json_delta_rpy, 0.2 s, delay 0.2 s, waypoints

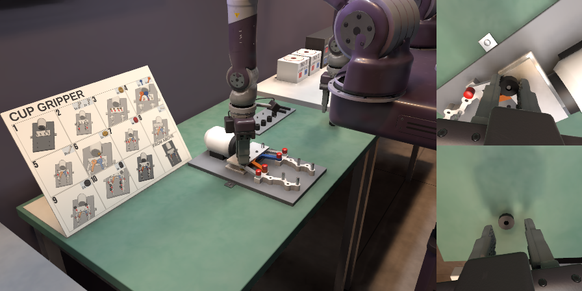R 303 -324 60, 0 0 -100, 99 16 0, 43. L 373 116 61, -1 0 -100, 69 -72 -1, 27. Base. Camera -127 858 571, 54 -69 -47, -79 -61 -2

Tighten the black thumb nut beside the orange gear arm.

{"right": {"position": {"x": 0.0, "y": 0.1, "z": -0.3}, "rotation": {"roll": 0.1, "pitch": 0.0, "yaw": 0.0}}, "left": {"position": {"x": -0.1, "y": -0.5, "z": 0.7}, "rotation": {"roll": -0.6, "pitch": 0.2, "yaw": -51.3}, "grip": 0.00}, "base": {"forward": 0.5, "left": -0.5, "turn_left": 0.0}}
